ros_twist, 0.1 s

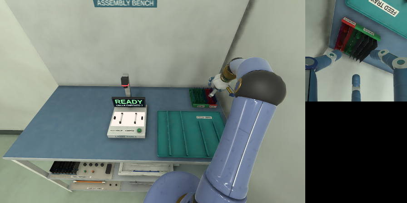R 657 -220 190, 43 -1 -90, 9 100 3, 62, tips 0 -40 147, 34 19 147, -34 19 147. Base. Head 0 46. Camera 21 151 738, 70 0 -72, 0 -100 0

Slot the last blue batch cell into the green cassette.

twist: {linear: {x: -0.053, y: 0.039, z: 0.039}, angular: {x: 0.00, y: 0.00, z: 0.00}}
gripper: {position: 0.094}
thumb: {thumb_x: 0.000, thumb_y: -0.055, thumb_z: 0.001}
index: {index_x: 0.048, index_y: 0.027, index_z: 0.001}
middle: {middle_x: -0.048, middle_y: 0.027, middle_z: 0.001}
cmd_vel: {linear: {x: 0.000, y: 0.000}, angular: {z: 0.00}}
head: {pan: 0.00, tilt: 0.00}
